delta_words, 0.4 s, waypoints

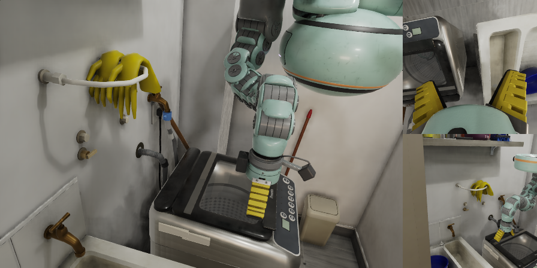R 155 390 464, 0 100 0, -26 0 -96, 87. Camera 1473, 4 46 89, 100 -8 0

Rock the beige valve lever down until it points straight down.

R left 68 down 3 near 1 tipaway 7 ccw 18 tipleft 17 close 40
